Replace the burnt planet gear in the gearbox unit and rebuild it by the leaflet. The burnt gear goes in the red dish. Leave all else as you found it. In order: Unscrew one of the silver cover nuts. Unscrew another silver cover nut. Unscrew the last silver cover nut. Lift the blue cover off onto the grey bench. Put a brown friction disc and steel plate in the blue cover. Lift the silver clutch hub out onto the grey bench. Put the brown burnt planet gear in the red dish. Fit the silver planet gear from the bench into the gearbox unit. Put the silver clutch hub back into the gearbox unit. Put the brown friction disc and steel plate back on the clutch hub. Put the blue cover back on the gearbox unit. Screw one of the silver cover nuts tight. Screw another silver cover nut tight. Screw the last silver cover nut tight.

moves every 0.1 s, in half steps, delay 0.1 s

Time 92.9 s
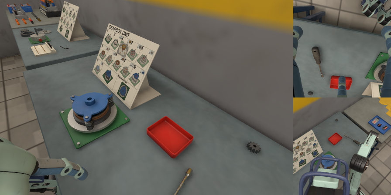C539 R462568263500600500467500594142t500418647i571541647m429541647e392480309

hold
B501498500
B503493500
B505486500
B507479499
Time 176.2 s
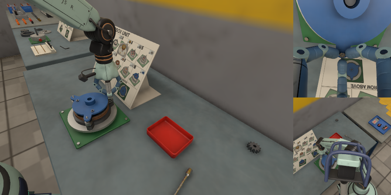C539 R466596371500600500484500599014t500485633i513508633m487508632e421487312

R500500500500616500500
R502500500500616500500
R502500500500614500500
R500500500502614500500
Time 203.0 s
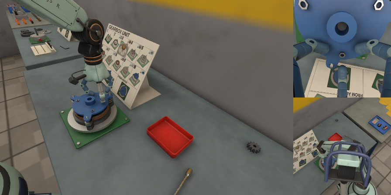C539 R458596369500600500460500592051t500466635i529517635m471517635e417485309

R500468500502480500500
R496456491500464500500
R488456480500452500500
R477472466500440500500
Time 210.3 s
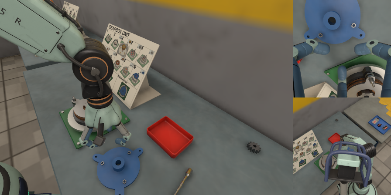C539 R474595319501600500407501537048t500468633i527516632m472516632e411479292

R444466590
R444472592
R443480595
R446490592
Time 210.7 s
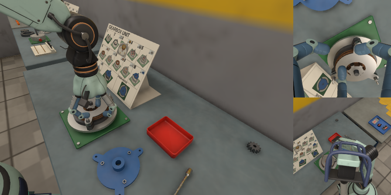C539 R462587339501600499407501537048t500468633i527516632m472516632e406478291

R450500589
R460514569
R473524540
R487522517
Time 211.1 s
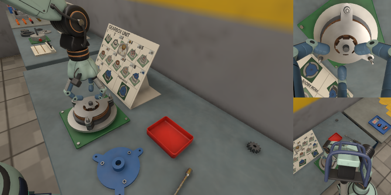C539 R452587356500600499407501537048t500468633i527516632m472516632e408479296

hold
hold
R500500500
hold
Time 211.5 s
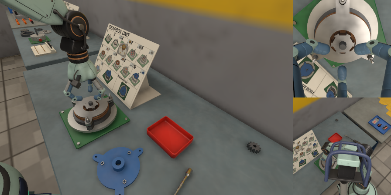C539 R450590359500600500407500537048t500468633i527516632m472516632e409479298

Rt500498502i502501502m499501502
Rt500488510i511506510m489506510
Rt500472515i527516516m473515516
Rt500462513i536521513m464520513
Rt500466505i532519505m468519505
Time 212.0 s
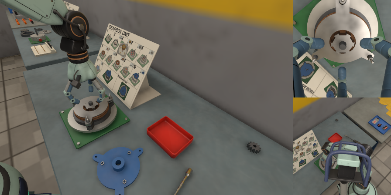C539 R450590359500600500407500537086t500450645i544525645m456525645e409479298

Rt500476499i520512499m480512499
Rt500487498
hold
hold
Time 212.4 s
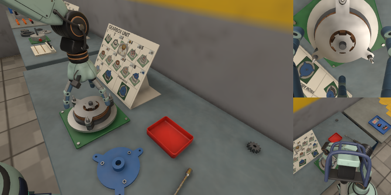C539 R450590359500600500407500537142t500419647i570541647m430541647e409479298

R498518500
R498536498
R498544498
R498542498
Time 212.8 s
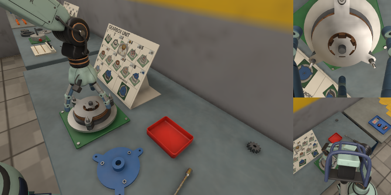C539 R450595359500600500407500537142t500418647i571541647m429541647e411480300

R500534498
R500524500
R500514500
hold
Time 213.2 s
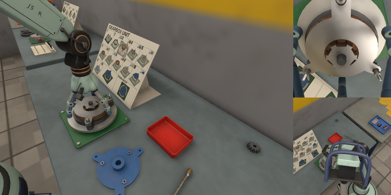C539 R450601358500600500407500537142t500418647i571541647m429541647e413482303

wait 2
Rt500512500i490494500m510494500
hold
Rt500511500i491494500m510495500
Rt500499501i499499501m501500501
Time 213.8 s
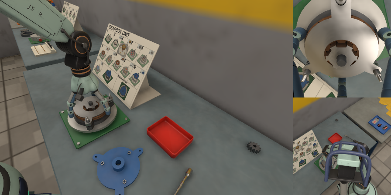C539 R450602358500600500407500537130t500427647i563537647m437536647e414482304

Rt500507503i490494504m510494504
Rt500515503i479488504m521488504
Rt500519502i475485503m525485503
R500502500
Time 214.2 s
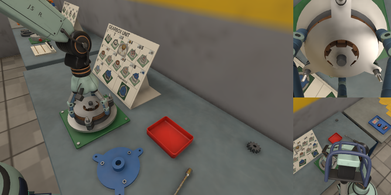C539 R450601358500600500407500537126t500428648i561536648m439535649e413482304

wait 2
R500494500
R500486500
R502482498
R502480498
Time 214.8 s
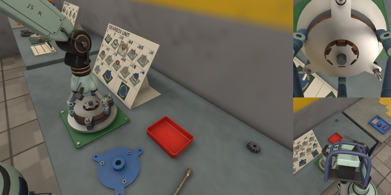C539 R450600358500600500407500537124t500429648i561536649m440535649e413481303

R502476500
R502476500
R500478498t500518502i477484502
R500474500
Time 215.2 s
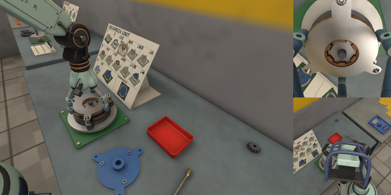C539 R450596358500600500407500537124t500429648i561536648m440535649e412481301

R502462500
R507454493
R520458468500498500500
R537466440
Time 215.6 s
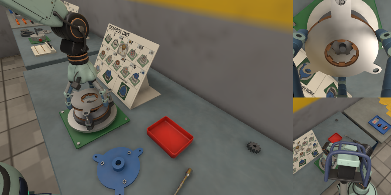C539 R450589357500600500407500537124t500429648i561535648m440535649e409479297

R551478417
R561490403
R564502398498498500500m522486502
R566512398
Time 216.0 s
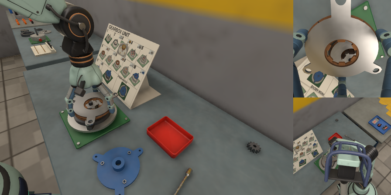C539 R461585341499600501407499536124t500429648i561535648m440535649e405478291

R567524404
R567536406
R562548411500498498500
R550554421
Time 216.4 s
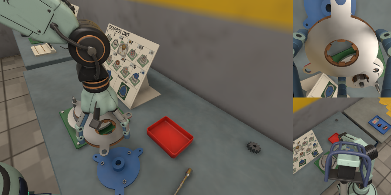C539 R475590319499600501406499535124t500429648i561535648m440534649e409478291

R532556445
R518556468
R509546484498498498500
R503530495
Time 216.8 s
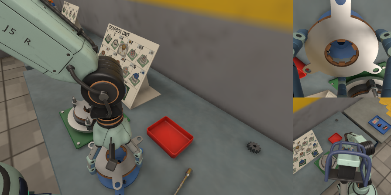C539 R483603307499600501406499534124t500429648i561535648m440534649e420482293

R500514498i477483502m521487502
hold
hold
hold
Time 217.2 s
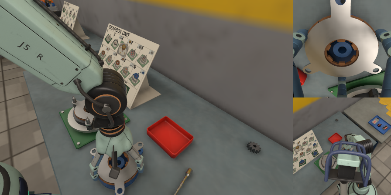C539 R483607306499600500406499534124t500429648i561535648m440534649e423483293

R498510502
R497522505
R499524504
R500520502
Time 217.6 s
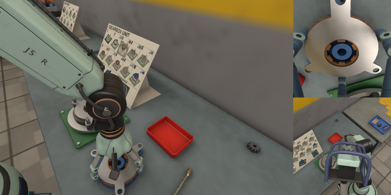C539 R483611306499600500406499534124t500429648i561535648m440534649e424484294

hold
hold
R500498500
hold
Rt501519502m520486502
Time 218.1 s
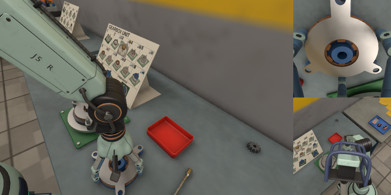C539 R483613306499600500406499534124t500429648i561535648m440534649e426485294

hold
R500500500t500509502i489492502m510493502
Rt500500501i500500501m500501500
Rt500498500i502501500m498501500
Rt500496500i503502501m497502501
Rt500490499i505503500m494503500
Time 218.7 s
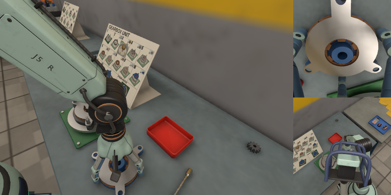C539 R483613306499600500406499534129t500427648i563536648m438536649e427485294

Ri506504499m493504499
Rt500495499m494503498
Ri503502498m496502498
Rm497502499
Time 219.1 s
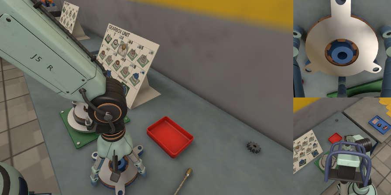C539 R483613306500600500406499534142t500418647i569540648m431539648e426485294

Rm498501499
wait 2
R498470500t500512500i490494500m510494500
R497438505i489494500
R486418521i490494499m509495499
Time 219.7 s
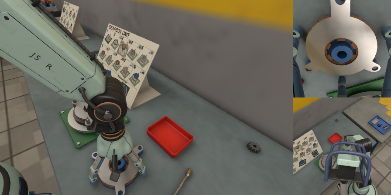C539 R483610306499600500406499534142t500420647i569540647m431540647e425484294

R471410540500502500500t500507499i491495499m508496499
R457424561t500506499i490494500m509495499
R446442580i489494500m510494500
R444458588t500506500i489494500m511494500
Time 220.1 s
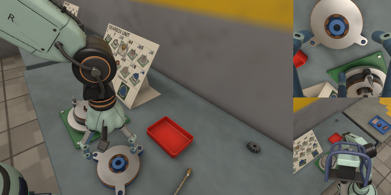C539 R479594313500600500406500535117t500432647i557533646m442533647e410479291

R445468594500502502500t500507500i489494500m511494500
R442476599t500508500i489494500m511494500
R437484604t500509500i489494500m511494500
R434500602t500509500i491494500m511494500
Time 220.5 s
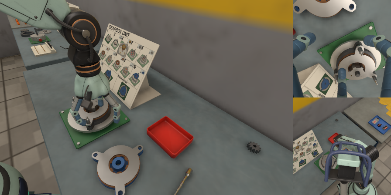C539 R465585335500600499407501536090t500441647i542525646m456525646e405477290

R433516596502502502500t500509500i496497500m504498500
R448530577t500509500i496498500m504497500
R467540551t500512500i498499500m503498500
R485548525t500502500i496498500m504498500
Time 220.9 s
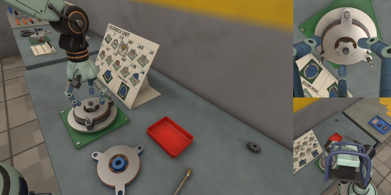C539 R452587355501600499407501536070t500452647i535520646m464521647e408479295

R496550509t500507499i488493497m512493497
R500542502t500502500i498499500m503499500
R500530500t500511498i491495497m510494497
R500514500t500502500i506504501m495503501
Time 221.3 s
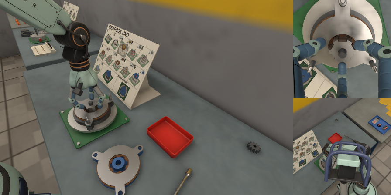C539 R450597358500600500407500536053t500460646i527515645m473516645e412481301

R500506500m495503501
Ri507504502m492504502
Rt500499501m496502501
Rt500504500i497498500m504498500
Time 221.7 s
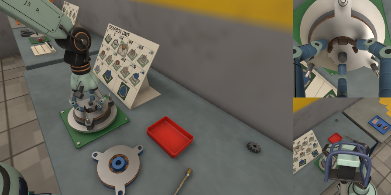C539 R450599358500600500407500536058t500462646i531519646m468518646e413481302

R498500500t500504500m504497500
R496500503t500505500i496497500m505497500
Rt500504500i496498500m504497500
Rt500504500i496498500m504498500
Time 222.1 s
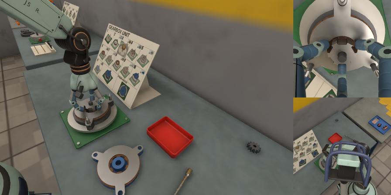C539 R450599358500600500407500536052t500466646i529517646m471517647e412481302

Rt500504500i496498500m505498500
Rt500504500i496498500m505498500
Rt500504500i497498500m504498500
Rt500499500i496498500m500499500
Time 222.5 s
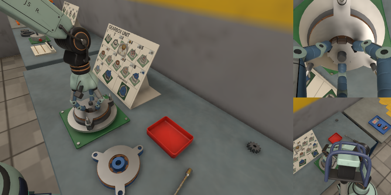C539 R450599358500600500407500536042t500471646i525515646m476514647e412481302

R500502500t500506498i492495497m509494496
Rt500520491i476486487m525485486
Rt500532484i464479475m538478473
Rt500533482i462478471m540477470
R500496500
R498488500
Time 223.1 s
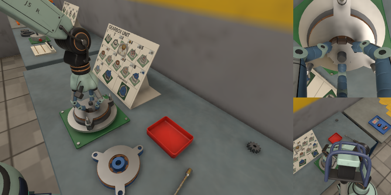C539 R450599358500600500407500536037t500473646i523513646m477513646e413481302

R498480500
R498476500t500530483i464479472
R498474500
R500474500
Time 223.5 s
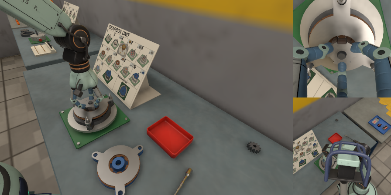C539 R450597358500600500407500536032t500476645i520512645m480511645e412481301

R500474500
R500474500
R500474502
R500468502
